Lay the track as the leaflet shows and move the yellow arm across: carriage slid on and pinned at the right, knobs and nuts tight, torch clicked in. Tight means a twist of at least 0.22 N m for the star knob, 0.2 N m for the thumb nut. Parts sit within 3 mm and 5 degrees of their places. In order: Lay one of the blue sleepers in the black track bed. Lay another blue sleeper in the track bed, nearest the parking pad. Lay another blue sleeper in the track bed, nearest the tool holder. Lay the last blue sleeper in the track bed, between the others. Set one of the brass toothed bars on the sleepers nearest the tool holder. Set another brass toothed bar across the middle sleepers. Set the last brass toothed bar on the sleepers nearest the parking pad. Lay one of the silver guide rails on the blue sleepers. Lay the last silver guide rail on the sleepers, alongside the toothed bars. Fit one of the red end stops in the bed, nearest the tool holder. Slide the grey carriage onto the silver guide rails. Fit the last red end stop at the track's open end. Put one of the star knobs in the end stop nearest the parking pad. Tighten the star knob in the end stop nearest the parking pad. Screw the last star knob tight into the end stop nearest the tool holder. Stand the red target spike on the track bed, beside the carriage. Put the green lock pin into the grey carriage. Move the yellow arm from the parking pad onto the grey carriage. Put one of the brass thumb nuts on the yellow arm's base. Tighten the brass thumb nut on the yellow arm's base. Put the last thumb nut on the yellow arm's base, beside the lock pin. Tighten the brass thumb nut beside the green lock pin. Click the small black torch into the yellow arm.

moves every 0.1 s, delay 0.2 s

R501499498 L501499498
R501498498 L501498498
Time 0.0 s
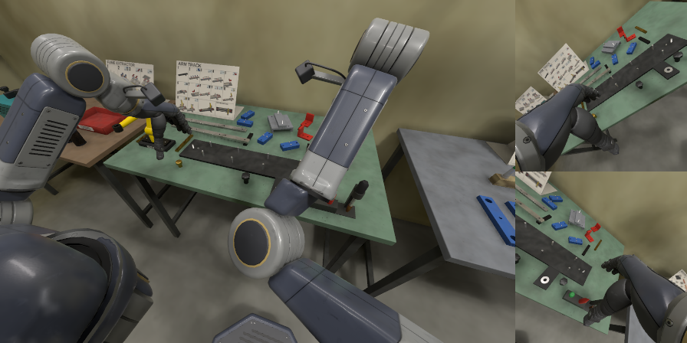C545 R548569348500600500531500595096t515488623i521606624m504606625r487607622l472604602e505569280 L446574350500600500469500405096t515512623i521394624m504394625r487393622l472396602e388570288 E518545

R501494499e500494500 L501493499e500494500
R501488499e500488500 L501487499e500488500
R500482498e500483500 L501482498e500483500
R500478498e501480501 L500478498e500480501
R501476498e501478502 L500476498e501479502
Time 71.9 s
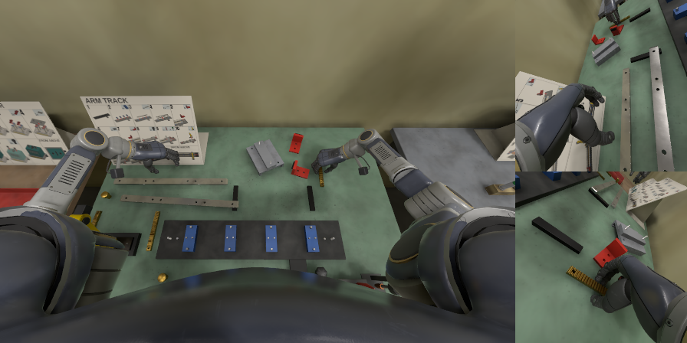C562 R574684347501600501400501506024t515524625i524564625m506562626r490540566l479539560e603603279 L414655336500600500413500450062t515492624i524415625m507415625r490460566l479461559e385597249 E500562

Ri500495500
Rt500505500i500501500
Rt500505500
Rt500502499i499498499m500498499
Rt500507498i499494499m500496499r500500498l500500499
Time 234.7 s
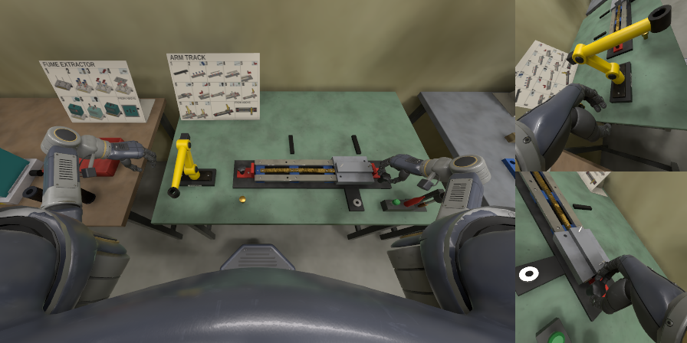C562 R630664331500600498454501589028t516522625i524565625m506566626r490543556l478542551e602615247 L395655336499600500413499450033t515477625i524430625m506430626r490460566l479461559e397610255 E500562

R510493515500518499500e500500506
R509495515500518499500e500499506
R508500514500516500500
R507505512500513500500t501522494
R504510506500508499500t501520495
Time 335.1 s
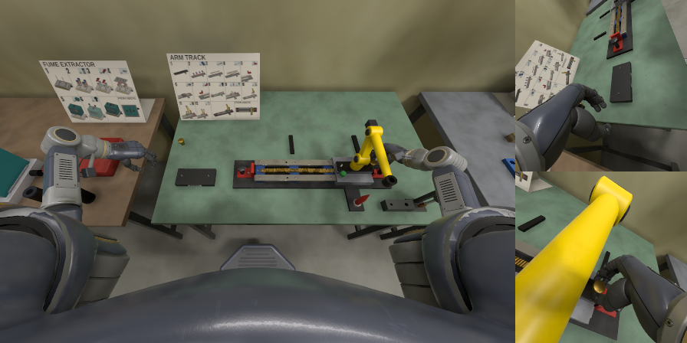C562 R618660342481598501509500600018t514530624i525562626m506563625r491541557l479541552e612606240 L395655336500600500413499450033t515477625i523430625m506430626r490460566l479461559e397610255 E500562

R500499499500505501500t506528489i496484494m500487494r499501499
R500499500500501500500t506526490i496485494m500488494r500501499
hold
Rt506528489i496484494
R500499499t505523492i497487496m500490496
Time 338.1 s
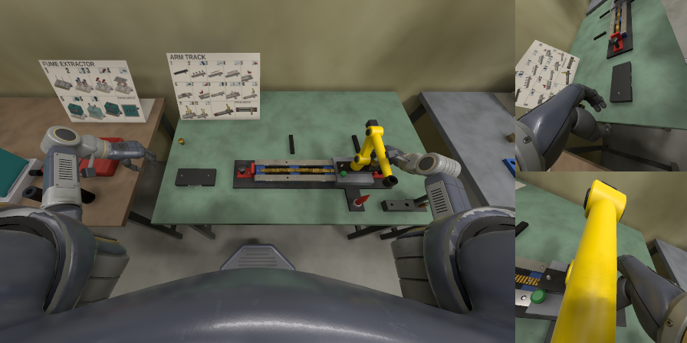C562 R617659340478597506526500597032t515526624i524571625m507575627r490540566l479539559e609608235 L395655336500600499413499450033t515477625i523430625m506430626r490460566l479461559e397610255 E500562

R488500522m499499500e503498520
R468499513e496504507
R468499494m500501500e492508490
R480500479t511505501e490509478
R510499477t505504500e497502481
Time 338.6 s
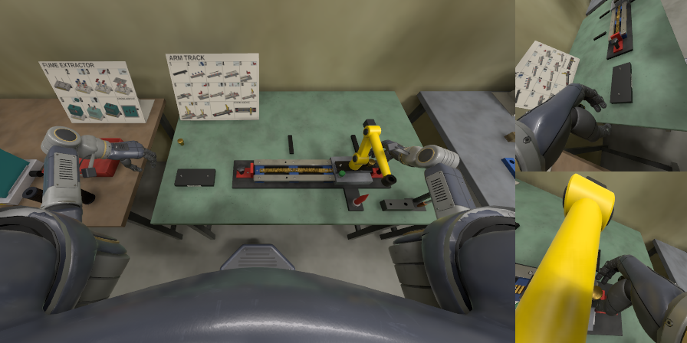C562 R618660346479598505526501597033t506520624i524569625m506568625r490540566l479539559e610606241 L394655336499600500413499450033t515477625i523430625m506430626r490460566l479461559e396610255 E500562

R530500485t501501500e505494494
R531501503t499500500m499493499e510491511
R520500517m500494499e509491522
R497499512m500499500e503498512
R483500498e496504496
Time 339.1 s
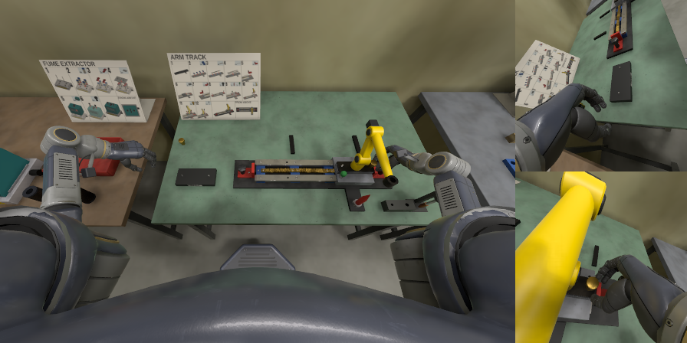C562 R622660341478597505526500597030t516525624i524571625m506570625r490540566l479539559e611606236 L395655336500600500413499450033t515477625i523430625m506430626r490460566l479461559e397610255 E500562

R484499494
R492498497
hold
hold
hold
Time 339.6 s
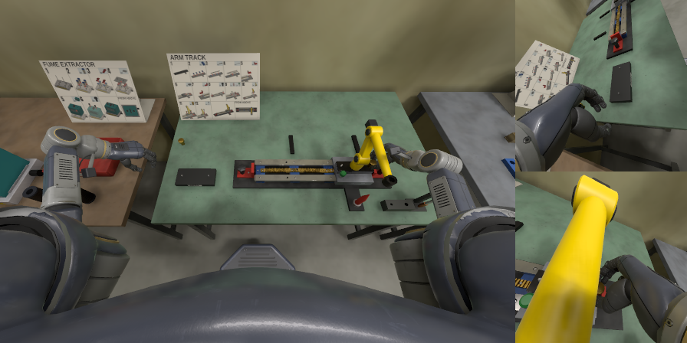C562 R618660343478597506526500597029t515524624i524569625m506569625r490540566l479539559e611607238 L395655336500600500413499450033t515477625i523430625m506430626r490460566l479461559e397610256 E500562

hold
R501499499
R501498499
hold
hold
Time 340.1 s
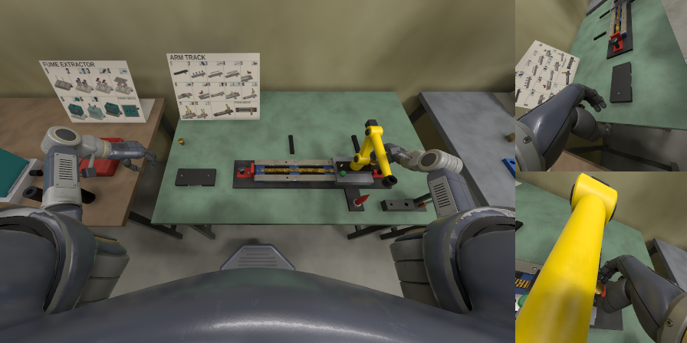C562 R618660343478597505526500597029t515524624i524569625m506569625r490540566l479539559e610607238 L395655336499600500413499450033t515477625i523430625m506430626r490460566l479461559e397610255 E500562

hold
Rt500499500i500501500m500501500
hold
R500500499500491500500
R500501499500474499500
R500500499500463499500
R499499500501460499500
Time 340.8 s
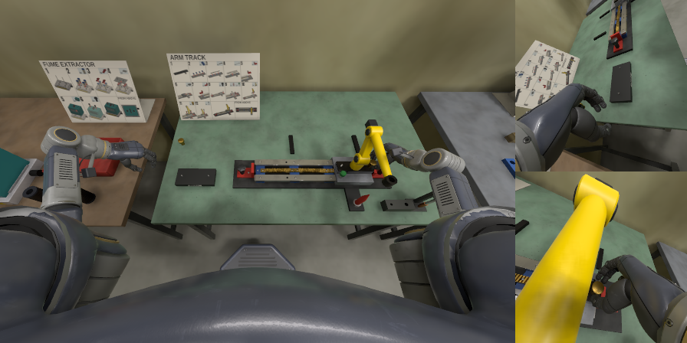C562 R618660343478597504520501598031t515523624i524570625m506570625r490540566l479539559e611606239 L395655336500600500413499450033t515477625i523430625m506430626r490460566l479461559e397610255 E500562

R498499501501459499500
R498499500501459499500
R498498500501468499500
R499498500501485499500
R500499498
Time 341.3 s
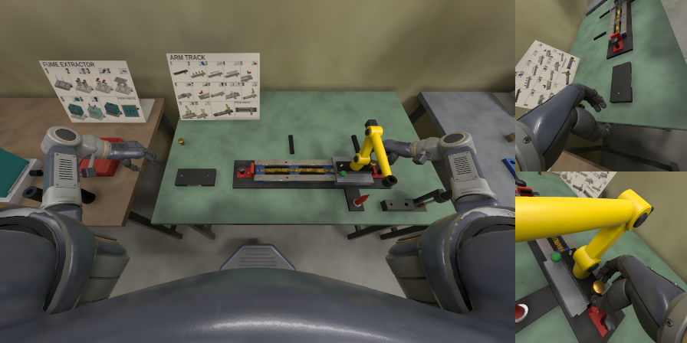C562 R618660343483598489444500583031t515523624i524570625m506570625r490540566l479539559e615598257 L395655336499600499413499450033t515477625i524430625m506430626r490460566l479461559e396610255 E500562

hold
hold
hold
hold
R499501500
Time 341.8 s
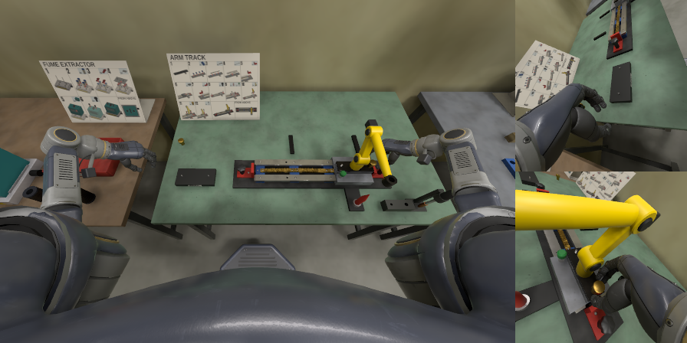C562 R618660343485598488438500578031t515523624i524570625m506570625r490540566l479539559e616597261 L395655336499600500413499450033t515477625i523430625m506430626r490460566l479461559e397610255 E500562

hold
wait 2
Rt500505500i500496500m500495500
hold
Rt500505500m500495500
Rt500505500i500496500m500495500
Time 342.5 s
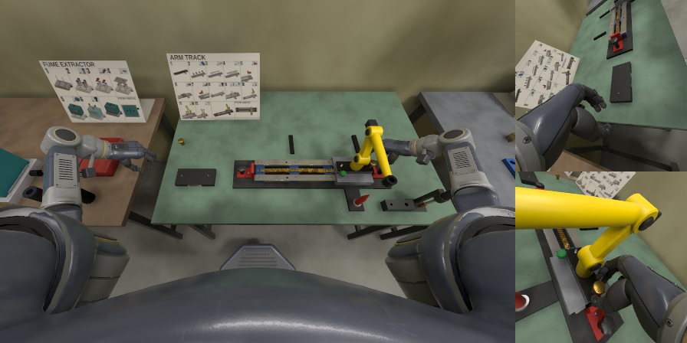C562 R618660343485598488438500578031t515523624i524570625m506570625r490540566l479539559e615597261 L395655336499600500413499450033t515477625i523430625m506430626r490460566l479461559e397610255 E500562

Rt500499500i500496500m500498500
Rt500499500m500500499
Rt500509498i499498499m500496498r500500499
Rt502524492i498492497m500489495r500500497l500500498
Rt503530489i498489496m499487495
Rm499487495r500500497l501500497
R499499499500505500500t502526490i499488496r500500497e502499494
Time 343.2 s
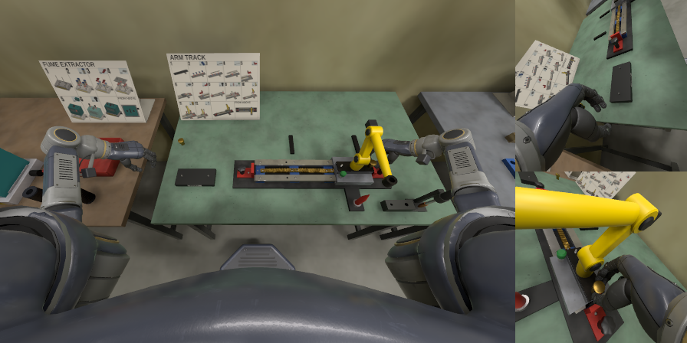C562 R618660343485598488438500578020t515528624i523564625m506564625r490540565l479539559e615597261 L395655336499600499413499450033t515477625i523430625m506430626r490460566l479461559e397610255 E500562

R500499499500515500500r500500497l501500498e502504482
R500499498500522500500r500500497l500500498
R500499498500524500500t504527490m500487495r500500497l500500498
R500499499500525500500t506529489i497487496m500485494l500500498
R500499499500525500500t508532487i497486495m500483492r500501497l500501498e496507477
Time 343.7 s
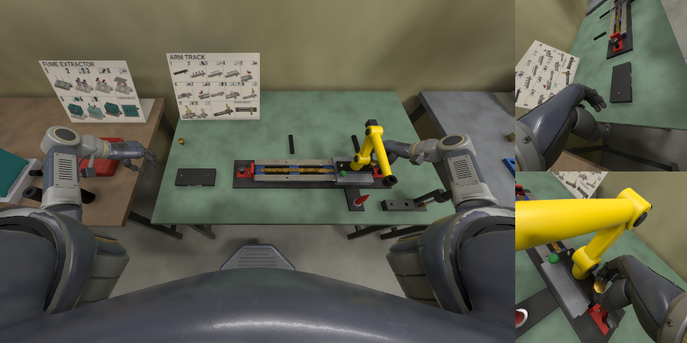C562 R618660343482598492458500591018t512531624i525563625m506564625r490540561l479540555e616599254 L395654336499600500413499450033t515477625i523430625m506430626r490460566l479461559e397610255 E500562

R500500499500525500500t509535484i497484494m499481491l500501498
R500500499500525500500t510535484l500501498
R501499498500524500500t511535484r499501499
R501499498500524500500t513535484i496486494l500501499e495505486
R501499499500520500500
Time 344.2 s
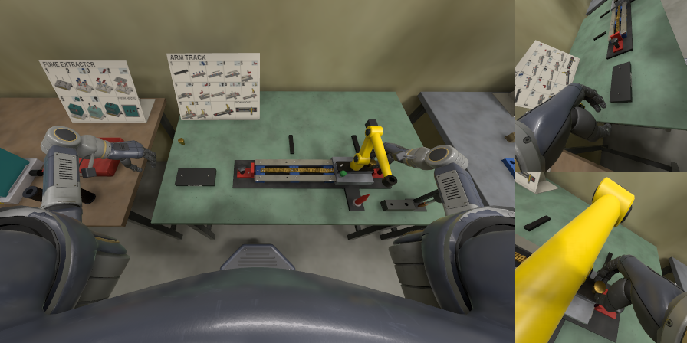C562 R618660343481598499499501600016t509531623i525561625m507564625r491541557l479541552e613604242 L395655336500600500413499450033t515477625i523430625m506430626r490460566l479461559e397610256 E500562

Rt515535484m499480490r500501499
R502499499501503500500
Rt517535484i497485494r500502499
hold
Rt509519494i498492497m498489495r500501500
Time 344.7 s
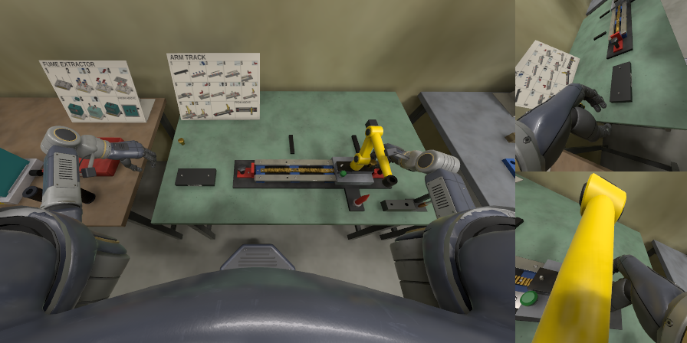C562 R618660343481598505525500597017t508531623i524561625m508564625r490542556l478542551e611606237 L395655336500600499413499450033t515477625i523430625m506430626r490460566l479461559e397610255 E500562

Rt499500500i499500500m499500500r500499500
Rt499499500i499502500m500501500
Rt500497500i499503500m500502500r500499500
R501500499t501497500i500503500m501503500
Rt503494500i500506500m500505500r500499502l500499501
Rt504495500i500506500m499503499r500497503l501497503
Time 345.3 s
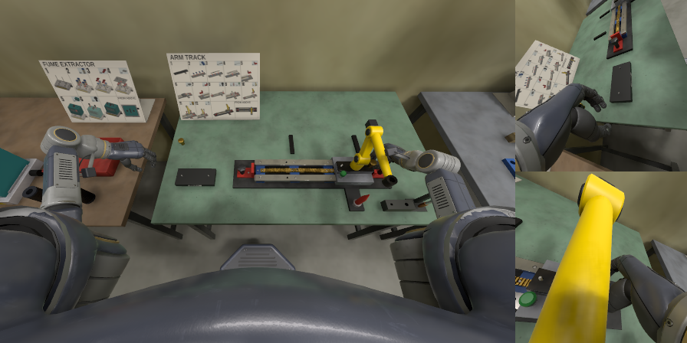C562 R618660343481598505525500597022t508528624i524564625m508566626r490542556l478542551e611606237 L395655336500600499413499450033t515477625i523430625m506430626r490460566l479461559e397610255 E500562

Rt505497500i499503500r500499506l500498505
Rt504500501m498500500l500499503
Rr500500504l500500502
R500500499499491500500r500500502l501500502
R500500499499475500500t501500500r500500502
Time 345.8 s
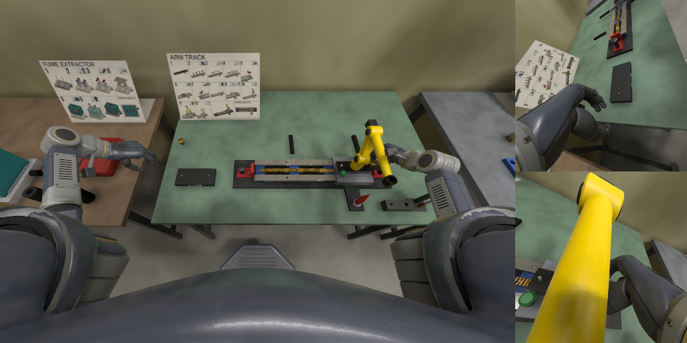C562 R618660343481598505526500597031t514523624i524570625m507570625r490540562l478539555e611606237 L395655336499600500413499450033t515477625i523430625m506430626r490460566l479461559e397610255 E500562

R500500500500465500500t501500500r500500502
R500499501500461500500r500500502l500500502
R500499501500459500500r500500502
R499499501501459501500l500500502
R499499501501467501500
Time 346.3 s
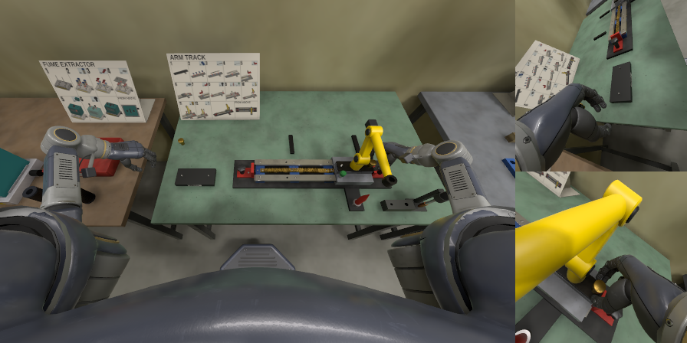C562 R618660343482598493472501596031t515524625i523569625m506570626r490540565l479539558e615601246 L395655336499600500413499450033t515477625i523430625m506430626r490460566l479461559e396610255 E500562

R499498500501483500500e502489522
hold
hold
hold
hold
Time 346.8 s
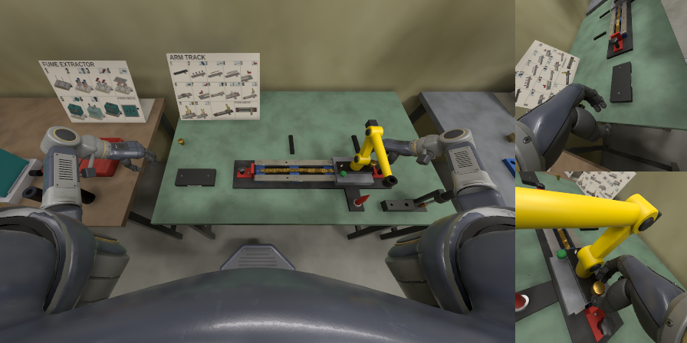C562 R618660343485598488437500578031t515524625i523569625m506570626r490540566l479539559e617595261 L395655336499600499413499450033t515477625i523430625m506430626r490460566l479461559e397610255 E500562

Rt500504500i500498501m500496500
Rt500506500i500497501m500495500
Ri500496500m500494500
Rt500502500i500494500m500494500
Rt500500499i500494500m500494500
